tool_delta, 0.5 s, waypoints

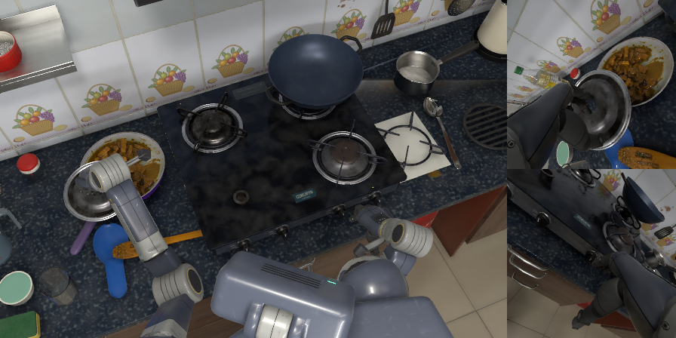R 255 1240 566, 0 100 0, -37 0 93, 96, tips 15 -12 123, 21 106 124, 4 106 125, -13 107 122, -28 104 102. L -409 1174 661, -6 99 -14, 66 -6 -75, 56, tips 15 -11 124, 23 -96 127, 5 -67 128, -10 -40 66, -21 -39 59. Base. Camera 1351, -2 85 53, 100 2 0

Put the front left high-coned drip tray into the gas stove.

R500500500500500500500 L569591474503498523502t500500500i501482494m500514495r500499500l500500500 B500500500
